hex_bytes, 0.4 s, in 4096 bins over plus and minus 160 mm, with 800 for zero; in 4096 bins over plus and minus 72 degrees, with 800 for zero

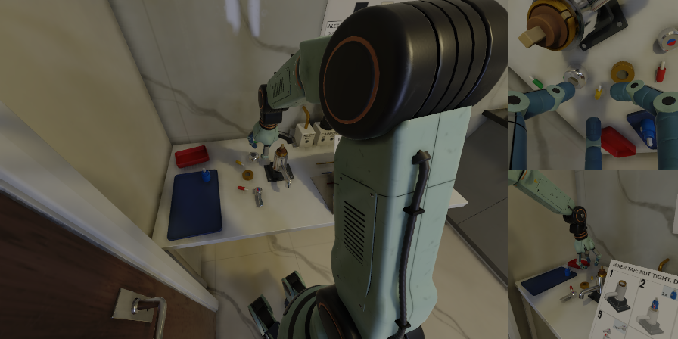R 31 475 538, -9 96 27, -81 9 -58, 42, tips 0 -30 145, 25 14 144, -25 15 144. Base. Camera 632, 0 74 67, 100 0 0

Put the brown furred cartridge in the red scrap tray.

9564C96BB77F98785FCCE80083D7FA7B47D07F38527D37F4800800800
